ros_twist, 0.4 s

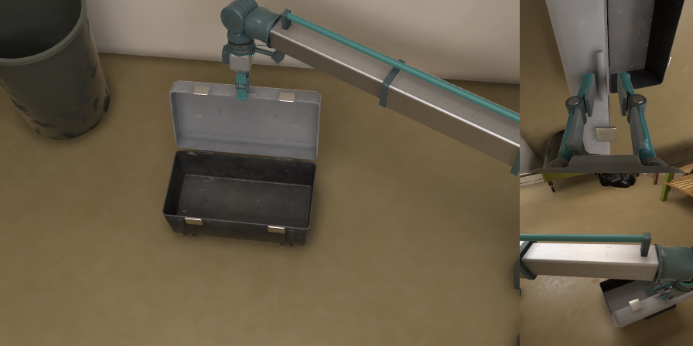R 963 -391 347, 0 25 -97, 0 97 25, 26. Camera 706 675 1808, 11 -49 -87, -99 -13 -5

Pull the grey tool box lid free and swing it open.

twist: {linear: {x: -0.056, y: 0.021, z: 0.177}, angular: {x: 0.00, y: 0.00, z: 0.00}}
gripper: {position: 0.071}
